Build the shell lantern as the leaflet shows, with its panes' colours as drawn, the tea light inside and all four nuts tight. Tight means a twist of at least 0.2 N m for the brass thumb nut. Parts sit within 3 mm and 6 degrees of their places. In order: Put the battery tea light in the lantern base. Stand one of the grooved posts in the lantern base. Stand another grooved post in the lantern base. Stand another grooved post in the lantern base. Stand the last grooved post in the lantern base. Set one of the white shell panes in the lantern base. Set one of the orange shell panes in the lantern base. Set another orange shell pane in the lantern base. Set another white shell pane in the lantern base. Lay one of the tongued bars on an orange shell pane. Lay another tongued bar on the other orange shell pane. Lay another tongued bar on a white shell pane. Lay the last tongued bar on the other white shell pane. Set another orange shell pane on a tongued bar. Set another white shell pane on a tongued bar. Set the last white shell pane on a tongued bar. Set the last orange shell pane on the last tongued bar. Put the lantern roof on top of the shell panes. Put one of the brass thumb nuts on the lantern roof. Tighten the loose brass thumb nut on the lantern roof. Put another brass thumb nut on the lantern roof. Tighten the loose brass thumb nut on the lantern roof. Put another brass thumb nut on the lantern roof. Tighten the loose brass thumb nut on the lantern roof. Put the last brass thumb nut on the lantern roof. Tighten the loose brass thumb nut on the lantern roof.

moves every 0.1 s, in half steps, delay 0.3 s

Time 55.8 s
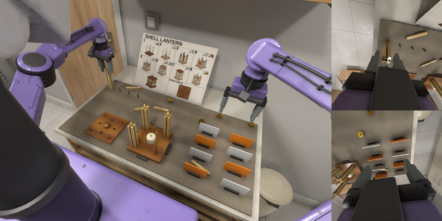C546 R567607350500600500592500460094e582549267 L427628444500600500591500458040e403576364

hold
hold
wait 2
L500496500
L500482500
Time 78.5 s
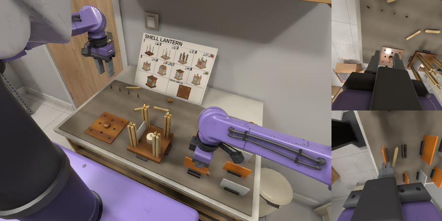C546 R534634317500600500542500591002e593563260 L440607407500600500591500459040e380559348

R449404562e441448547
R449404559e438452544
R444414565e432458551
R436428577e424466563
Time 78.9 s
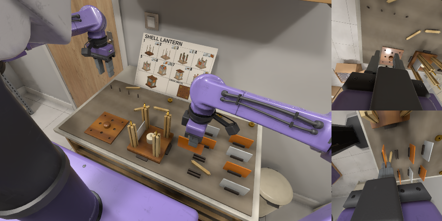C546 R526615327500600499541501591002e585553268 L440607407500600500591500459040e381559348

R428454588e416480575
R424476596501498501500e413494581
R425494594e413506578
R432502587e420514570
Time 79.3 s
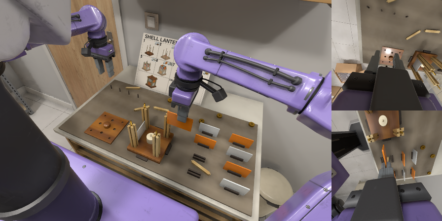C546 R516599339500600499541501591002e572544277 L440607407500600500591500459040e381559348

R448518566
R464534546
R483548525
R495552512
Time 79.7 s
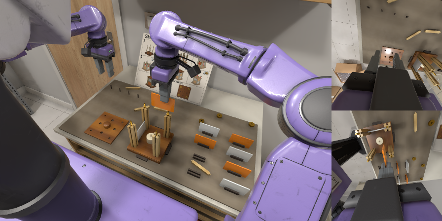C546 R502596356500600499541501591002e556544292 L440607407500600500591500459040e381559348

R503544503
R503530497
R501514499
hold
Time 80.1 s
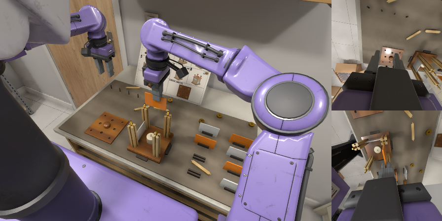C546 R497603362500600499541501591002e551548297 L440607407500600500591500459040e380559348

R500502500
hold
hold
R504510498
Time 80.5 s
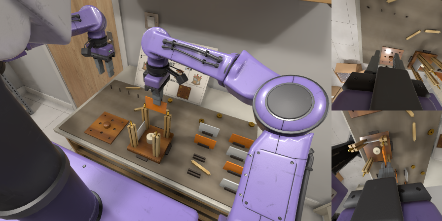C546 R498607362500600500541500591002e552549298 L440607407500600500591500459040e380559348

R506518500
R504516501
hold
hold
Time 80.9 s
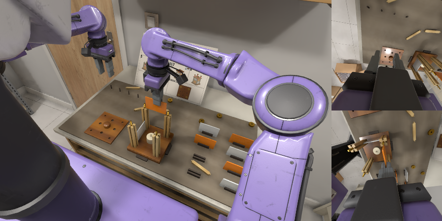C546 R498607362500600500541500591002e552549298 L440607407500600500591500459040e380559348

hold
R500520500e506512508
R500542500e508520512
R501566501e511526515
R501578501e509530517
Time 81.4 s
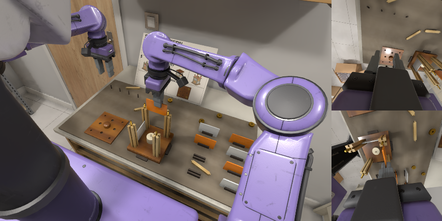C546 R498610362500600500541500591002e553550298 L440607407500600500591500459040e380559348

R501588501e509534519
R500590503e508536521
R501588501e507536520
R503578500e505532518
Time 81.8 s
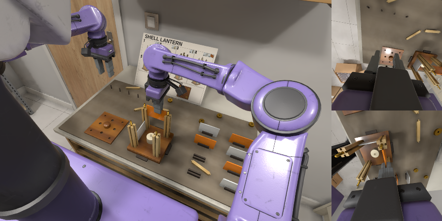C546 R498620362500600499541501591002e554554301 L440607407500600500591500459040e381559348

R503560500e503524511
R500536500e502514507
R500518500e500508503
Re501504501
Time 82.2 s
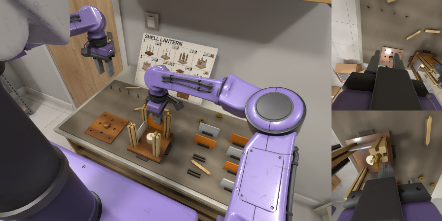C546 R498636362500600500541500591002e555560304 L440607407500600500591500459040e380559348

hold
hold
hold
R500506500500500500522
